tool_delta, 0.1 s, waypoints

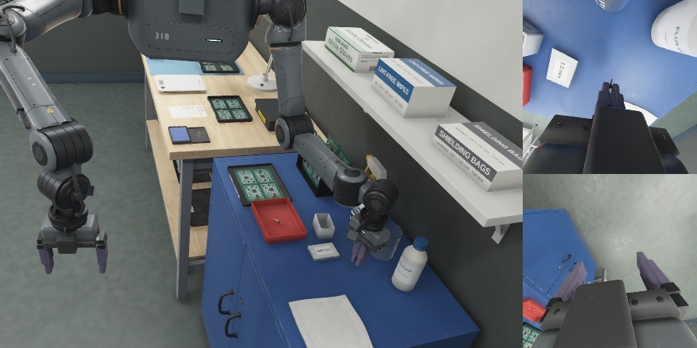R -291 732 651, 0 100 0, -99 0 -13, 94. L 367 824 841, 0 100 0, 60 0 -80, 6. Base. Camera 900, 7 57 82, 99 -13 0

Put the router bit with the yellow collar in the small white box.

R501500499500500500500 L527416494501500444494 B500500500
